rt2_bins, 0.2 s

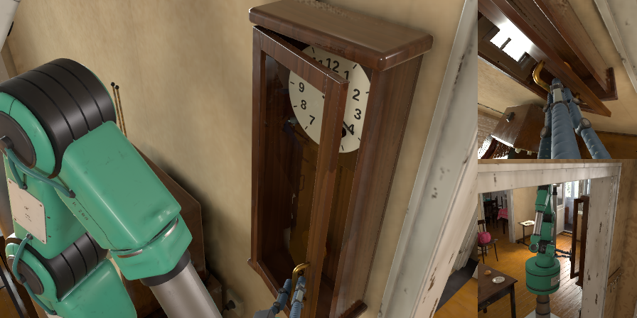R 376 -108 1350, 83 53 -17, 54 -84 -1, 18. Camera -80 -500 2089, 51 64 -58, 78 -63 -1

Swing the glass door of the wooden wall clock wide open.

0 107 137 128 128 128 129 255
